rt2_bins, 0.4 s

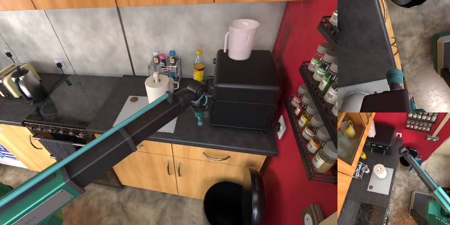R 616 655 1097, 9 0 -100, 1 -100 0, 40. Camera 661 49 1752, -22 69 -69, 97 22 -9

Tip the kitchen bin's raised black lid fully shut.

0 191 105 92 128 122 128 0
